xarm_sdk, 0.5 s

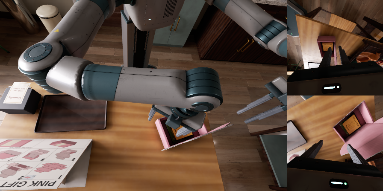R 635 -231 1014, 3 -3 -100, 80 60 0, 106. L 730 77 1033, 4 -42 -90, 100 8 0, 30. Base. Camera 683 -393 1482, -36 26 -90, 40 91 11
right.set_servo_cartesian([635.0, -231.1, 1013.9, 179.8, 2.3, 126.9])
right.set_gripper_position(701)
left.set_servo_cartesian([729.6, 77.2, 1033.3, 179.7, 25.2, 94.3])
left.set_gripper_position(199)
base.move(0.0, 0.0, 0.0)

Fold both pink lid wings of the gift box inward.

right.set_servo_cartesian([664.4, -255.2, 1029.8, 179.7, -0.6, 104.6])
left.set_servo_cartesian([729.8, 76.9, 1033.6, 179.7, 25.2, 94.3])
